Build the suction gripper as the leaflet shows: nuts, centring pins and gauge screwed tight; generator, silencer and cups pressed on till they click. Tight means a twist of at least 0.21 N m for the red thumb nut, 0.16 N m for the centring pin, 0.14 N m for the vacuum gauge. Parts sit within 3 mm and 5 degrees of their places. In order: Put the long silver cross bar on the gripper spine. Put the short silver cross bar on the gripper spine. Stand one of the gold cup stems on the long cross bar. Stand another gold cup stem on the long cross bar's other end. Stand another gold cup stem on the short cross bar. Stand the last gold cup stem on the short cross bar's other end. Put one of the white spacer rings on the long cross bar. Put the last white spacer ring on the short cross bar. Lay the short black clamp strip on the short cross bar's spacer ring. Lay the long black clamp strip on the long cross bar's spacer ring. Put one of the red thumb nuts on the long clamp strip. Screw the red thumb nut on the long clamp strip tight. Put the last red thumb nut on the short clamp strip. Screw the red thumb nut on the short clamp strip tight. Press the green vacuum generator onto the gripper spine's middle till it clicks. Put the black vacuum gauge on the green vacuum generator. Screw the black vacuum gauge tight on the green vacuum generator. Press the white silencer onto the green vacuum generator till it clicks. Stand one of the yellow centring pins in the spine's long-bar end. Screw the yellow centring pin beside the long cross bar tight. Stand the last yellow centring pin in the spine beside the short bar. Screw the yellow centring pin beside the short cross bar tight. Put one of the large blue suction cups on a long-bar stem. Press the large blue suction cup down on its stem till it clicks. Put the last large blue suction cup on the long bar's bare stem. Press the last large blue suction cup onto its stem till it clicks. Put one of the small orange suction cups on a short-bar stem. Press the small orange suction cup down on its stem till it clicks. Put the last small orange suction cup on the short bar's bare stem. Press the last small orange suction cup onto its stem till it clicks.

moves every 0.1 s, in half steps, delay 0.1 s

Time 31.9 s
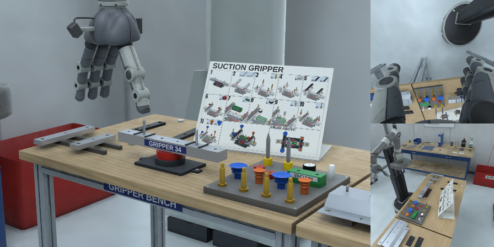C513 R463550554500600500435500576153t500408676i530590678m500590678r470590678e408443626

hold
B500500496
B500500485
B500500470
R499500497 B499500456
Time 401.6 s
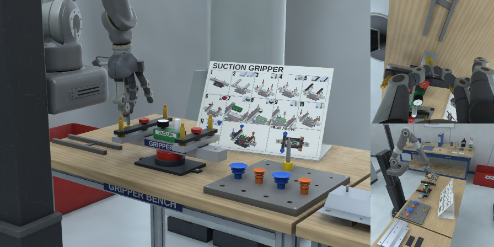C513 R453590714508599514550484585006t500483676i530604673m500512678r470597676e429436659

R499498502500584500500
R499498502499588497500
R499500502499596497500
R499498502499576497500
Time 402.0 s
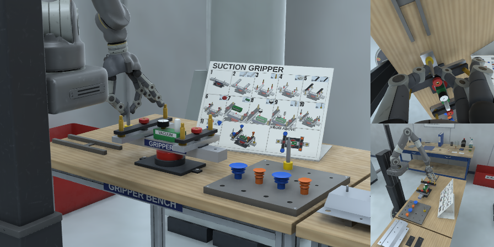C513 R453590714514599505594485532006t500483676i530602674m500512678r470597676e411440664

R499498502501536498500
hold
hold
hold
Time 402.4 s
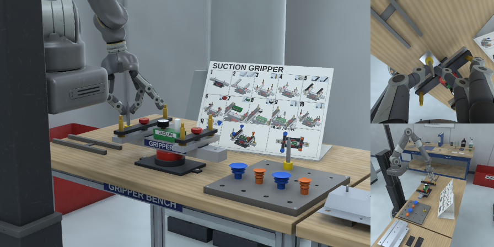C513 R453590714515599503597484516006t500483676i530602674m500512678r470597676e407442665

hold
R502498501500498500500t500511496i500505497m500484493
R500498500500490500500t500504499i500502499m500494498
R500500500500452500500t500499500i500501500m500501500
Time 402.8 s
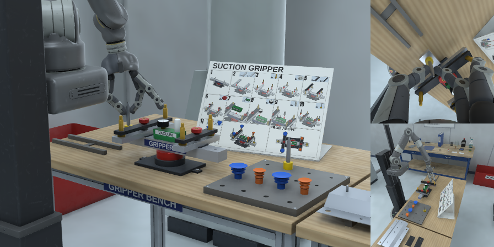C513 R453590714515599503597484519007t500483676i530603673m500513678r470597676e408441665

R501500498500414500500t500498500m500502500
R503500499500404500500t500497500m500503500
R503500499499408502500t500496499i500498501m500503499
R501500498499412502500t500487499i500511493m500512499r500513492
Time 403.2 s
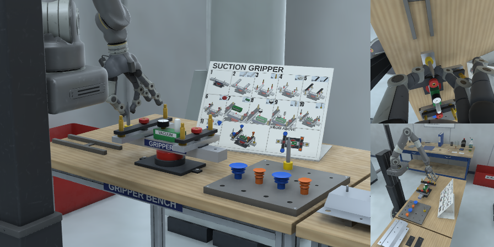C513 R453590714509599513556484582014t500479676i530602674m500517678r470597676e423437661

R501500498500414500500t500485499i500516489m500513500r500517490
R501500498500416500500t500491500i500516489r500516490
R501498498499418502500i500512491r500516489
R503500499501418503500t500501500i500506495r500512491
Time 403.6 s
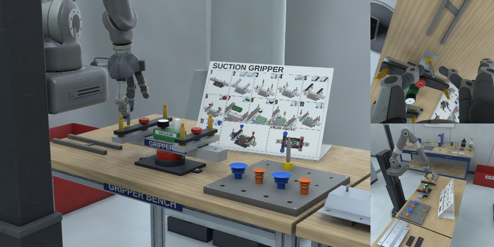C513 R453590714501599515502485599037t500468676i530618663m500528678r470615665e439436656

R503500499501430503500i500505495r500509492
R500500500499464502500i500504496
hold
Ri500503498
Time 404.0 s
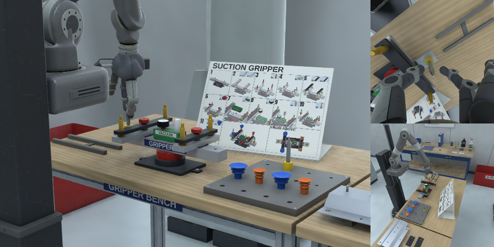C513 R453590714496599515470485594037t500469676i530623658m500529678r470623658e447437654

Rr500501499
R503500499
hold
R500500500
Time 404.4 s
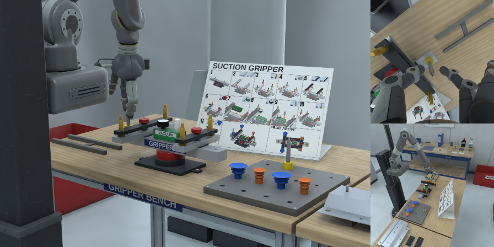C513 R453590714496599515471484594037t500469676i530625657m500529678r470624657e447437654

R503500499
hold
hold
hold
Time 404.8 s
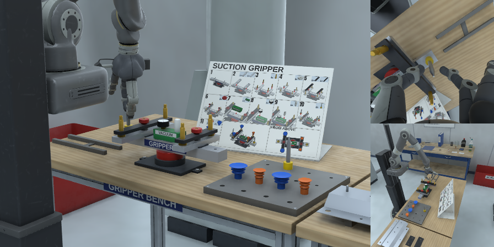C513 R453590714495599515471484594036t500469676i530625657m500529678r470624657e447437654

R500514500496500498500
R499530502492500498500
R498542504488500497500
R499546502487500496500
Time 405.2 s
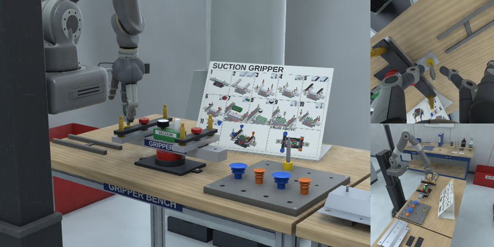C513 R453596714497600509471490595037t500469676i530625657m500529678r470624657e446441660

R499540502491500496500
R500530500493500497500
R500514500
hold
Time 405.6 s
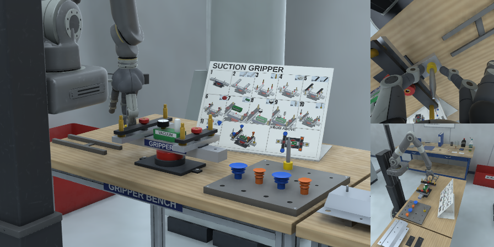C513 R453603714499600503471497596037t500469676i530625657m500529678r470624657e444446667

R500500500
R501500498
Rt500503500m500496500
Rt500504500m500495500
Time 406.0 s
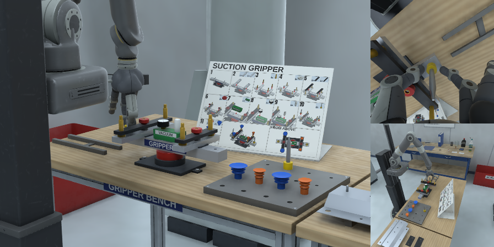C513 R453603714499600503471496596034t500470676i530625657m500527678r470624657e444446667

Rt500504500m500495500
Rt500504500m500495500
Rt500504500m500495500
Rt500504500m500495500
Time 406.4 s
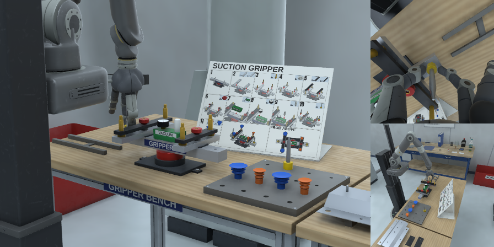C513 R453603714499600503471496596025t500474676i530625657m500522678r470624657e444446667

Rt500499500m500495500
Rt500510497i500498502m500483494r500498502
Rt500522491i500494505m500467483r500496504
Rt500532485i500492506m500455473r500493506
Ri500492506m500457474r500492506
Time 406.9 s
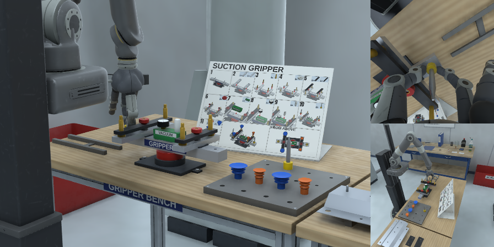C513 R453603714499600503471496596020t500476675i530619661m500519678r470621660e444446668

Rt500531486i500492506m500456474r500492506
Ri500492505r500492506
Ri500492505r500492505
Ri500492505m500455473r500492505
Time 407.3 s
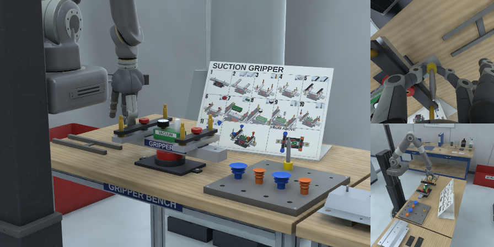C513 R453603714499600503471496596020t500476675i530609668m500519678r470611667e444446668

Ri500492505r500492505
Ri500492505r500492505
Ri500492504r500492505
R497496501i500493504r500491504
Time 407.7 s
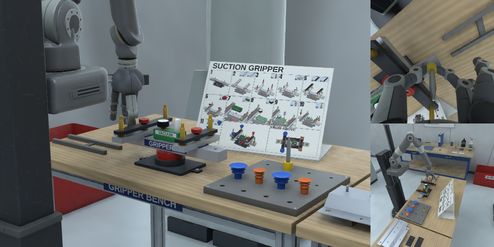C513 R453603714499600503471496596019t500476675i530601673m500519678r470602673e444446667

hold
Ri500496502r500495502
hold
hold
R498498499500538500500
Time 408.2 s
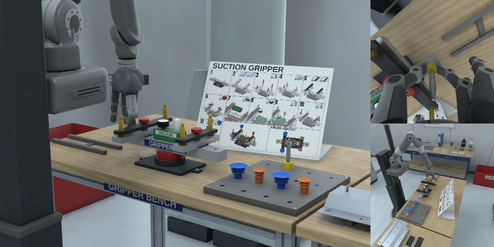C513 R453603714499600503471496596020t500476675i530595676m500519678r470595676e444446668

R500498500500578500500
R499496502500590500500
R499496502500584500500
R499496502500552500500
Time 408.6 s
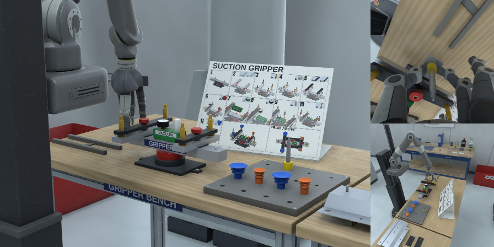C513 R453603714501600503525496597020t500476675i530594677m500519678r470594676e437446670

hold
R497496501500504500500
hold
Rt500523490m500465482
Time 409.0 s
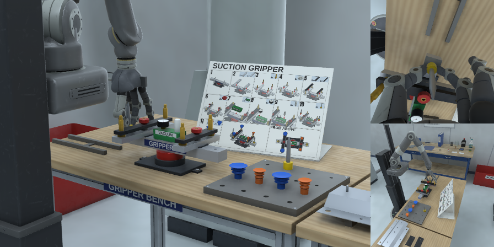C513 R453603714501600503539497592020t500476675i530594677m500519678r470594676e436446670

Rt500508497m500487495
Rt500499500m500501500
Rt500498500m500502500
Rm500501500
hold
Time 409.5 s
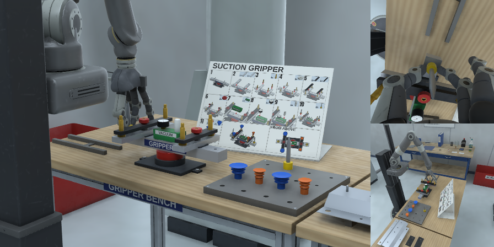C513 R453602714501600503539496592025t500473675i530594677m500522678r470594676e435446670

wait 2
Rm500499499
Rt500501499
R500502500m500498499
hold
Rt500502500
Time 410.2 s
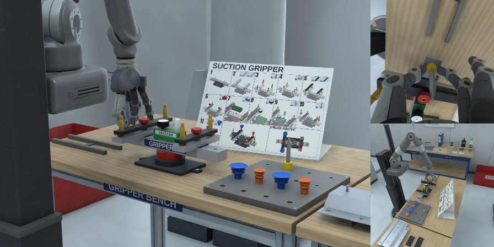C513 R453603714501600503539497592025t500473675i530594677m500521678r470594676e435446670

Rt500500501i500528482m500499500r500530481
Rt500503499i500527483m500494498r500527483
R500496500t500506498i500515491m500488496r500515491
R501478498t500507498i500493505r500492505
R501452498t500506498i500492506m500491497r500492506
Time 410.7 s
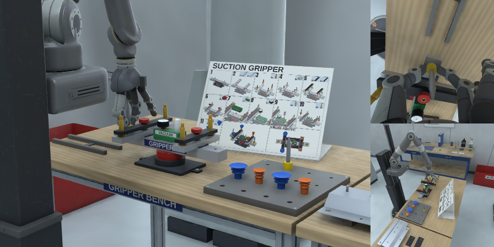C513 R453602714501600503539497592023t500474675i530617663m500520677r470617663e435444669

R501420498t500504499i500492505m500494498r500492505
R504404497t500497502i500514489m500511503r500512491
R523408489m500513503
R547424481m500511503
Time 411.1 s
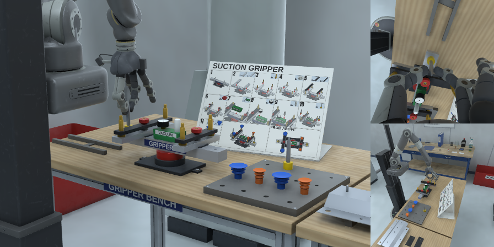C513 R454584714501600504539496592018t500477675i530616664m500518676r470615665e432434655

R579454470m500504501r500507495
R603482461498502499500
R610500458498504499500t500499500m500499500
R610504458500504500500
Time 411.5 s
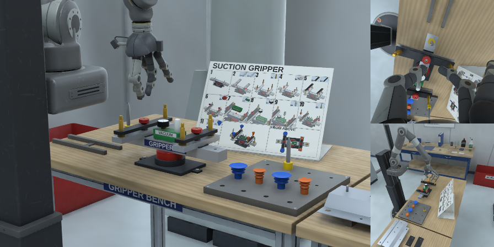C513 R472575706502600504540496592027t500475676i530624657m500525678r470625657e439432648

R610508456500504500500m500499500
R609510455
R608510457498502499500
R608510457
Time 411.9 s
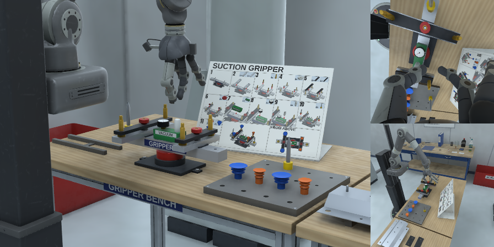C513 R497577697501600503542497591027t500474676i530624657m500524678r470625657e451435648

R608510457500502500500
R609510455
R610510456501502498500e554528499
R608510457501504498500
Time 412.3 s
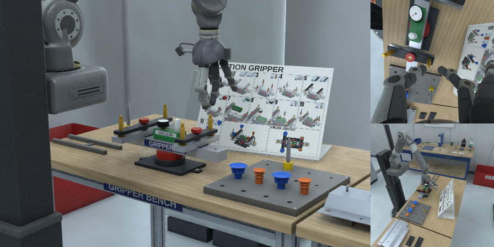C513 R521580687501600503543497590027t500474676i530624657m500524678r470625657e464441647

R607512458
R608512457501502498500
R608516457501504498500
R605518458
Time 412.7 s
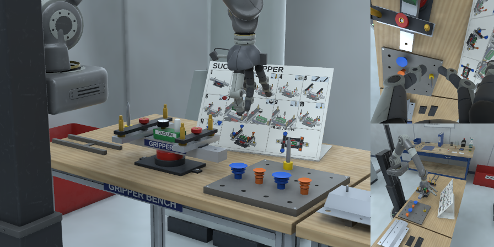C513 R545582677501600503545497589027t500474676i530624657m500524678r470625657e478449645

R597524460
R588530465501502498500
R566532474
R541532484
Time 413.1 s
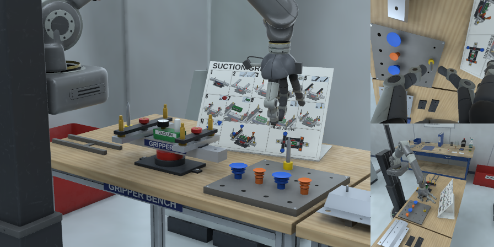C513 R566588668501600503546497589027t500474676i530624657m500524678r470625657e491461643

R519524494
R506514496
R501506498
hold
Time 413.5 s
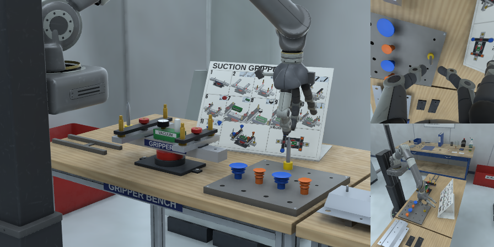C513 R570593667501600503546496589027t500474676i530624657m500524678r470625657e493464642

hold
R499500502
hold
hold
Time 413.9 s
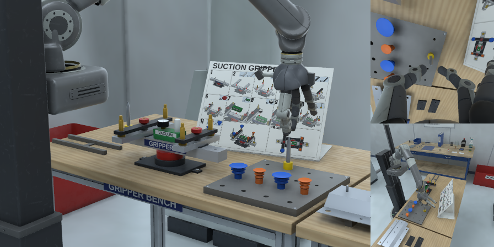C513 R570593667502600503546496589027t500474676i530624657m500524678r470625657e493464643

R498516499
R497534501
R499548502
R502550501
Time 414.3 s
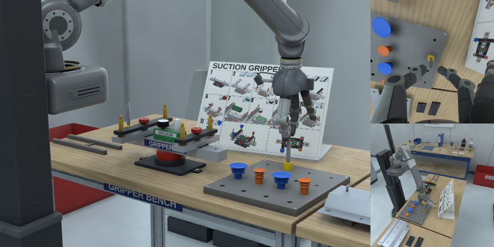C513 R570600667501600503546496589027t500474676i530624657m500524678r470625657e496468643

R500542500
R498528499
R498514499
R500504500
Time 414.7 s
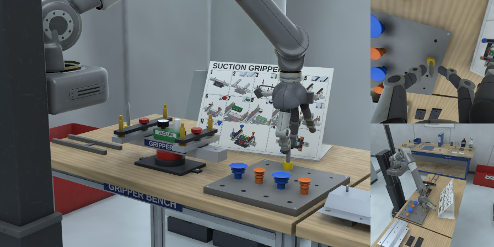C513 R570607667501600503546496589027t500474676i530624657m500524678r470625657e498472644

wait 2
Rt500504500m500495500
Rt500505500
Rm500495500
Rt500505500m500495500
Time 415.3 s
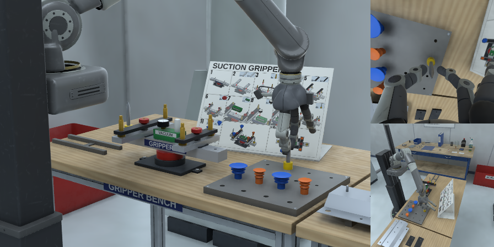C513 R570607667502600503546496589018t500478676i530624657m500520678r470625657e498472644

Rt500505500m500495500
Rt500505500m500495500
Rt500505500m500494500
Rt500502500m500494500
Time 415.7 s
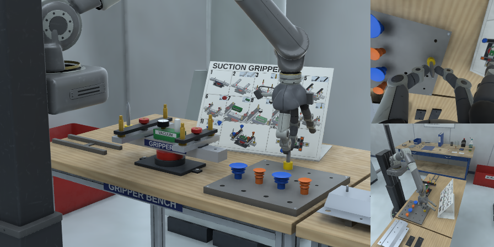C513 R570607667502600503546496589009t500482676i530624657m500515679r470625657e498472644

Rt500504498i500498501m500492496r500498502
Rt500510495i500493506m500485492r500494505
Rt500515493i500493506m500479489r500493506
Rt500514494i500492506r500493506
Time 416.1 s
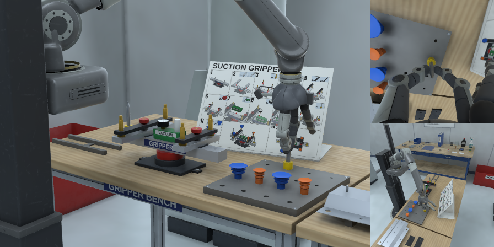C513 R570607667502600503546496589006t500484675i530620661m500513678r470620661e498472644

Ri500492506r500492506
Ri500492506r500492506
Ri500492505r500492506
R500496500i500492505r500492505
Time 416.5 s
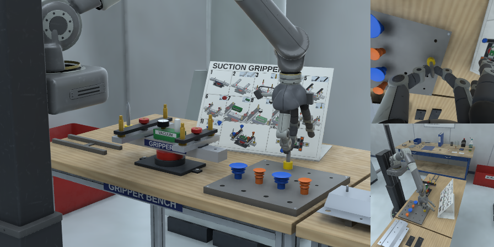C513 R570607667502600503546496589006t500484675i530610668m500513677r470612667e498472644

R497476501i500492505r500493505
R491454500i500492505r500496502
R461438497i500492504r500497502
R429436495r500501499
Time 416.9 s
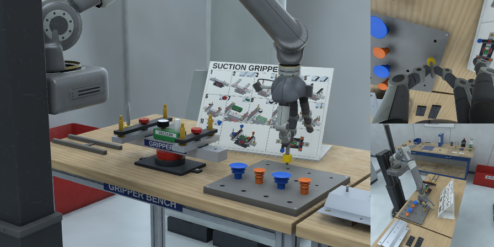C513 R566598667502600504546496589006t500484675i530601674m500513677r470603673e493464643

R407440495
R394450493500500500500i500496502
R388458492
R389466491
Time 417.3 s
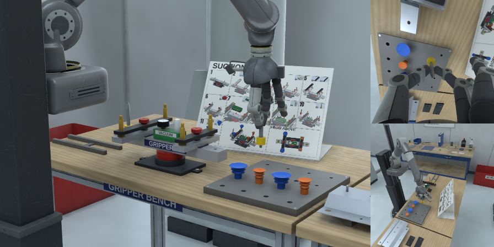C513 R544586665503600504546495588006t500484675i530595676m500513677r470603674e477446640

R391474491502500501500
R397484492
R419502494
R446516496
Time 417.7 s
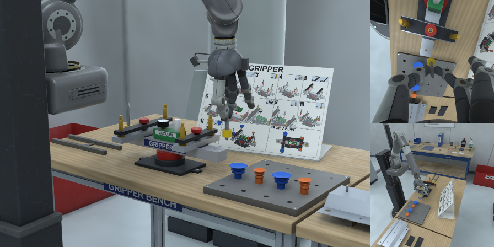C513 R522583664504600506546493588006t500484675i530594677m500513677r470603673e464436636

R474520499
R491516500
R497508501
R500502500
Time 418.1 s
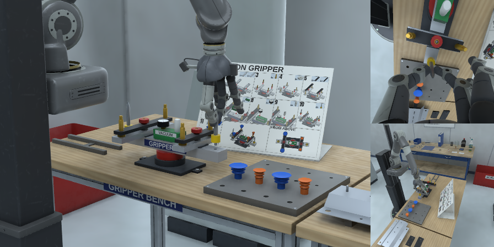C513 R518586664503600505546494588006t500484675i530594677m500513677r470603673e465436637

hold
hold
R500500500
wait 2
R498504499
R498508499503500499500
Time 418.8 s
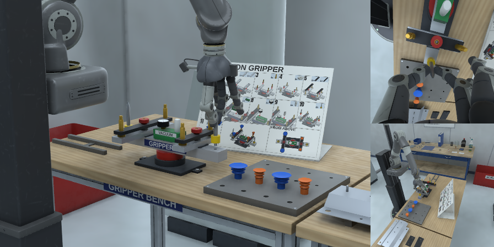C513 R518587664503600505546494588006t500484675i530594677m500513677r470603673e465437637

R498510499
R501508498
R500508500
R500508500
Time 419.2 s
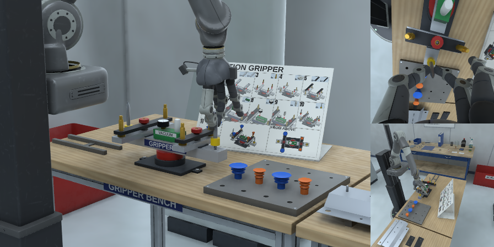C513 R518589664503600506546493588006t500484675i530594677m500513677r470603673e466437637

hold
hold
hold
R500504500
